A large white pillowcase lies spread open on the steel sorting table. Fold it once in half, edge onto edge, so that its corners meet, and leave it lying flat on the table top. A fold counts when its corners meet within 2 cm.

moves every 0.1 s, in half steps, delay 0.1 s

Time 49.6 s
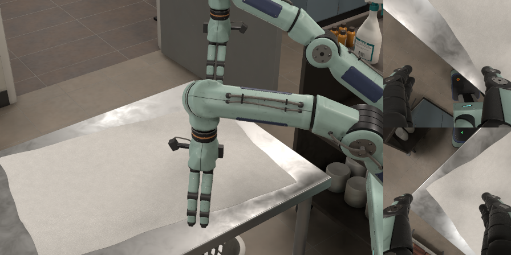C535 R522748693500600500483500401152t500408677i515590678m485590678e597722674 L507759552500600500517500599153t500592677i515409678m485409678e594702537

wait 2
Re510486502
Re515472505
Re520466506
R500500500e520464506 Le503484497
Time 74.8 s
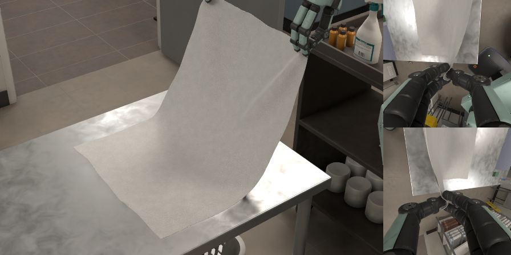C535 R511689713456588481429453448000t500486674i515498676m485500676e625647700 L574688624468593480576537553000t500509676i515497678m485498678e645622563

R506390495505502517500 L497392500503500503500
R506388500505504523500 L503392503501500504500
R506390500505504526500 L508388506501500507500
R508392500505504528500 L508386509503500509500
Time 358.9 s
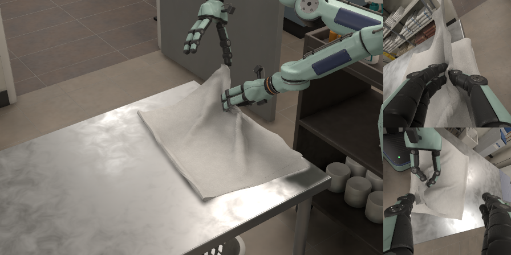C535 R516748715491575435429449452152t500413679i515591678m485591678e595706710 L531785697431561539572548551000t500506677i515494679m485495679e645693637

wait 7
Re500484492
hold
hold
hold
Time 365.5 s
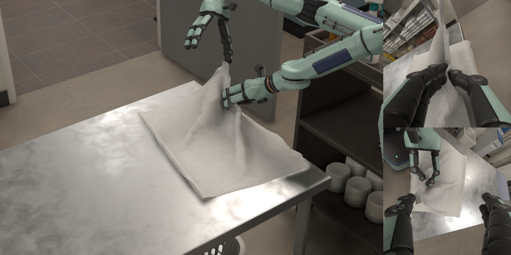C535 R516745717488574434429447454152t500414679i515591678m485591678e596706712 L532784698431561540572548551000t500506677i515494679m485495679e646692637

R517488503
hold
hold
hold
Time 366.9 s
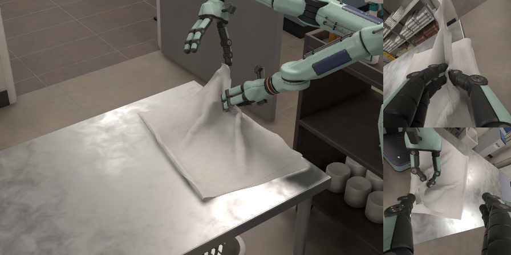C535 R516747715491575435429449452152t500413679i515591678m485591678e598708715 L531785697431561539572548551000t500506677i515494679m485495679e645693637

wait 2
Ri500501498m500499499
Ri500488504m500487504
Ri500482506m500482506
Ri500482505m500482505
Ri500482504m500482504
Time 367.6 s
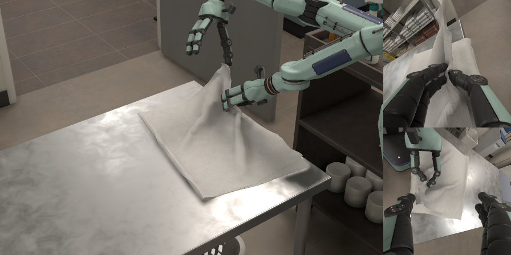C535 R516747715491575435429449452142t500413679i515579682m485578682e598708715 L531785697431561539572548551000t500506677i515494679m485495679e645693637

Ri500481503m500481503
Ri500481502m500481502
Ri500481501m500481501
Ri500481500m500481500
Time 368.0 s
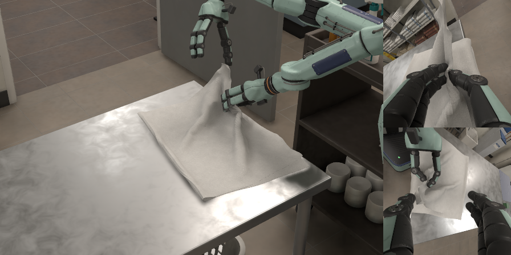C535 R516747715491575435429449452120t500414679i515557685m485556685e598708715 L531785697431561539572548551000t500506677i515494679m485495679e645693637

Ri500481499m500482499
Rt500494497i500482498m500482498
Rt500492497i500482497m500482497
Ri500482497m500482497
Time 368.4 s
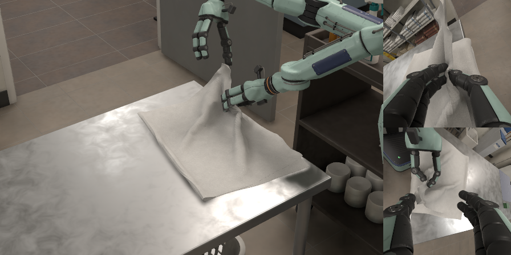C535 R516747715491575435429449452098t500414679i515534684m485534684e598708715 L531785697431561539572548551000t500506677i515494679m485495679e645693637

Rt500492497i500482496m500482496 L495508491
Rt500492497i500483495m500483495 L493502495
Ri500483494m500483494 L491496503
Ri500484493m500484493 L491490508
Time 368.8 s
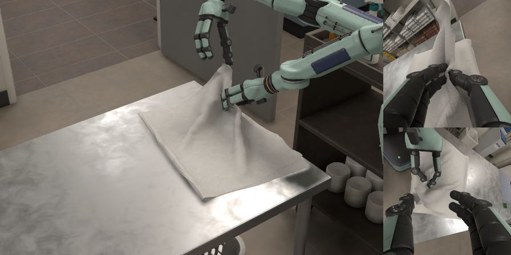C535 R517747715491575435429449451078t500410679i515511678m485510678e598707715 L531784698431561539572548551000t500506677i515494679m485495679e643691637

Rt500496498i500485493m500486493 L492486512
Rt500497498i500489494m500489494 L494486514
R506498497503498497500i500492494m500492494 L494484514
Rt500496498i500495495m500495495 L494484511
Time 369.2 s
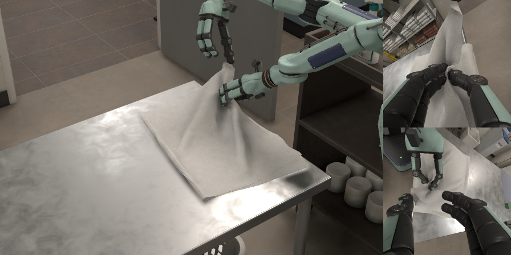C535 R517747716492576436428451450066t500408678i515496671m485496671e598707715 L529781701431562538571548551000t500506677i515494679m485495679e640688635

Rt500496498i500496495m500496495
Ri500496495m500497495
Ri500496495m500497495
Ri500496495m500497495
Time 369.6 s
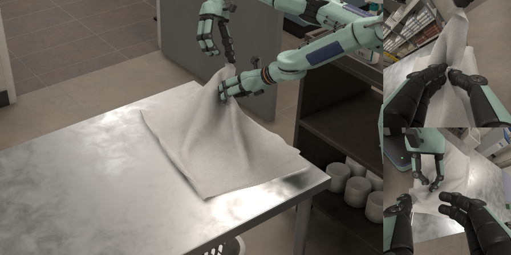C535 R518747715493577436428451450063t500405676i515490664m485490664e599707715 L529779702431562538571548551000t500506677i515494679m485495679e638687634

Rt500498499i500497495m500497495
Ri500497495m500497495
Rt500499499i500497495m500497495
Rt500501500i500498495m500497495
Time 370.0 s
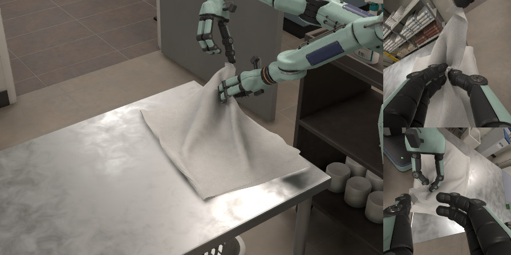C535 R518747715493577436428451450059t500405676i515487658m485487658e599707715 L529779702431562538571548551000t500506677i515494679m485495679e638687634

Rt500502501i500498495m500497495
Rt500502501i500498495m500498495
hold
Rt500501500
R497498500
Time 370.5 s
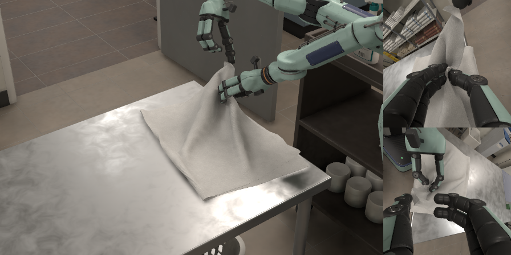C535 R518747715493577436428451450054t500408677i515484652m485484652e599707715 L529779702431562538571548551000t500506677i515494679m485495679e638687634

R492498500501500501500 L500498500
R487500498503502503500
R487502498e487500480
R489504494e476498468
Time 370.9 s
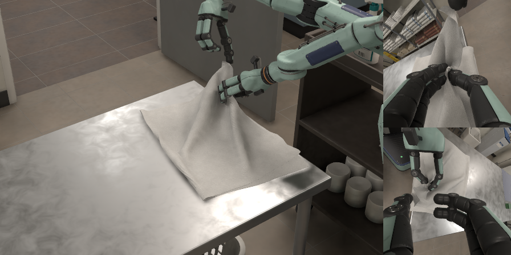C535 R516747715491577437429451450053t500408677i515484652m485484651e596706711 L529779702431562538571548551000t500506677i515494679m485495679e637686634

R489508488e473496457
R491512484e475494458
R494516484e471492454
R498516480499498499500e478492458
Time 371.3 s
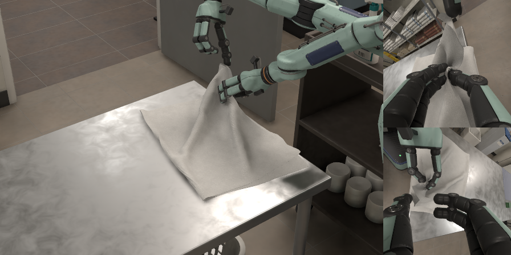C535 R514748714491577437429451450054t500408677i515484652m485484651e591705705 L529779702431562538571548551000t500506677i515494679m485495679e637686634

R502514482e481492468
R503512486500498497500e488494481
hold
R501502499
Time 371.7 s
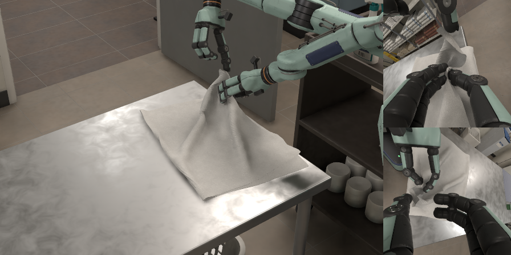C535 R514752710492577436429451450054t500408677i515484652m485484651e588704698 L529780702431562538571548551000t500506677i515494679m485495679e637686634

R501502499500500500500
hold
hold
hold
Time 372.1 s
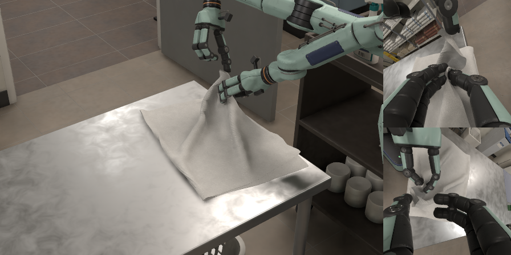C535 R514752710493577436429451450054t500408677i515484652m485484651e587703697 L529779702431562538571548551000t500506677i515494679m485495679e637686634

hold
L500500500
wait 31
Le493494495
Le490494495
Le492494497
Re504494507 Le492494497
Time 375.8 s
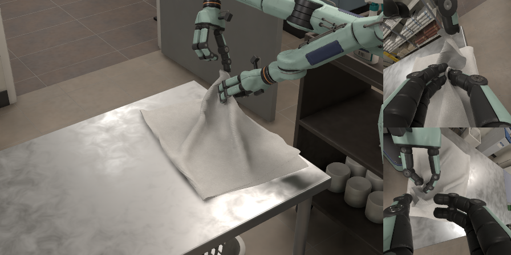C535 R514752710493577436429451450054t500408677i515484652m485484651e587703697 L529779702431562538571548551000t500506677i515494679m485495679e637686634

Re505490509 Le493494495
Le493494495
Re507490507 Le493494495
Re507490507 Le493494495
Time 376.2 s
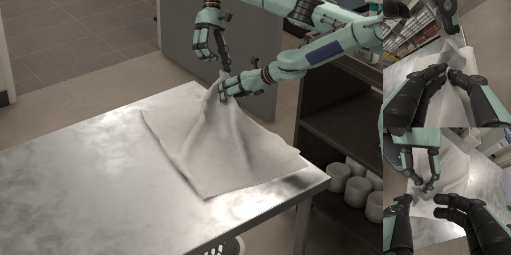C535 R514752710493577436429451450054t500408677i515484652m485484651e588702698 L529779702431562538571548551000t500506677i515494679m485495679e637686634

Le493494495
Le493494495
Re505494509 Le493494495
Re508492512 Le493494495
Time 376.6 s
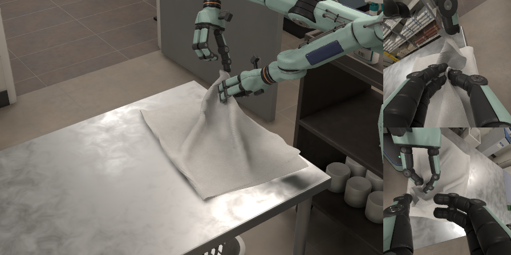C535 R514752710493577436429451450054t500408677i515484652m485484651e589700699 L529779702431562538571548551000t500506677i515494679m485495679e637686634

Re511490515 Le493494495
Re513488517 Le493494495
Re515486522 Le493494495
Re517484525 Le493494495
Re520482528 Le493494495
Re523480531 Le493494495
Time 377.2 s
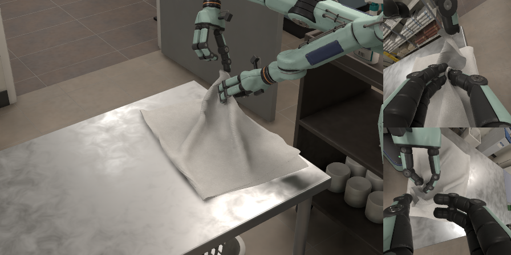C535 R514752710493577436429451450054t500408677i515484652m485484651e589700699 L529779702431562538571548551000t500506677i515494679m485495679e637686634

Le493494495
Le493494495
Re519484526 Le493494495
Re515490522 Le493494495
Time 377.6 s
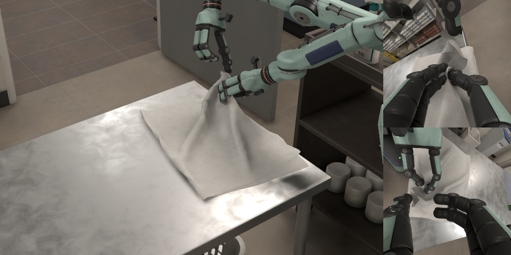C535 R515753710493576436428451450054t500408677i515484652m485484651e591698702 L529779702431562538571548551000t500506677i515494679m485495679e637686634

Le493494495
Le493494495
Re508500512 Le493494495
Le493494495
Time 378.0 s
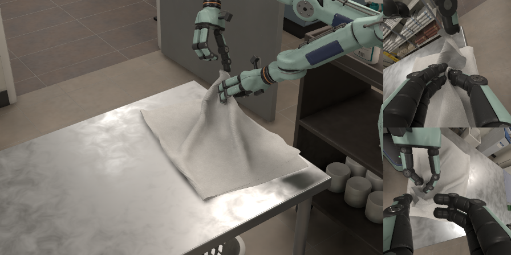C535 R514752710493577436429451450054t500408677i515484652m485484651e593697704 L529779702431562538571548551000t500506677i515494679m485495679e637686634

Le493494495
Re507504510 Le493494495
Re507504513 Le493494495
Le493494495
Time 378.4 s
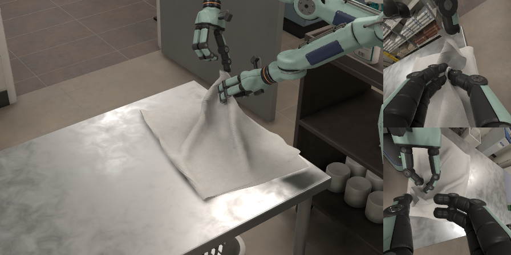C535 R514752710493577436429451450054t500408677i515484652m485484651e594697706 L529779702431562538571548551000t500506677i515494679m485495679e637686634

Re508504514 Le493494495
R501500499501498501500 Le490492495
R500500494504494502500 L500500497e485486492
R502500490506488503500 L499502496e506504503
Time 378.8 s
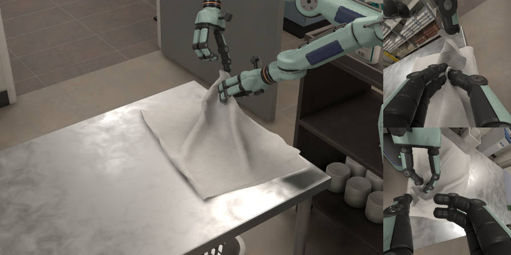C535 R514752710493577436429451449054t500408677i515484652m485484651e595697708 L529779702431562538571548551000t500506677i515494679m485495679e637686634

R502500487510482505500 L497500494e507504505
R505500485512476508500 L499502493e454466477
R505502482514472509500 L500508492e506506503
R504502480515472508500 L497504491e426450462
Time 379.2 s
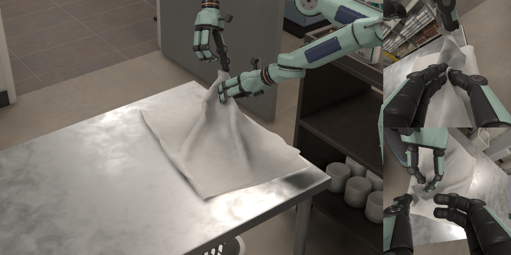C535 R515752707498581442440453436054t500408677i515484652m485484651e594693704 L529780701431562538571548551000t500506677i515494679m485495679e638687634

R504500477515472508500 L500506492e420446457
R505502476515470508500 L502504493e432452465
R505502476515470510500 L502506490e501500501
R505504479517470509500 L500508489e426450462
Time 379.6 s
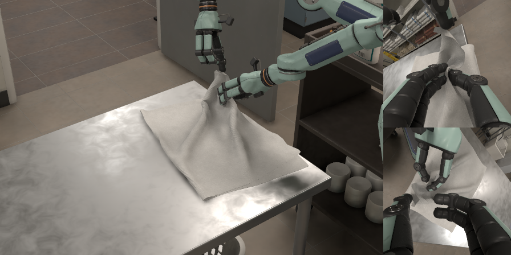C535 R516753703504586450456457421054t500408677i515484652m485484651e593688701 L529780701431562538571548551000t500506677i515494679m485495679e638688635

R506500480517470509500 L500508489e436456466
R508504482517470509500 L500506492e397436445
R509506486517470509500 L496504487
R510510488515472508500 L492502477
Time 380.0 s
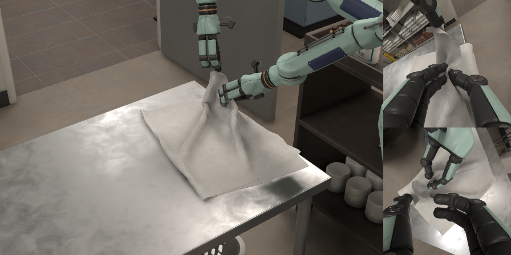C535 R518754699508593463480465408054t500408677i515484652m485484651e596677695 L530782701433562541573546550000t500506677i515494679m485495679e636686634

R510512493514472509500e514468495 L487500468
R510512496515470510500e517468498 L483502458
R514514498517470509500 L483504453
R514514495517470509500 L485508448
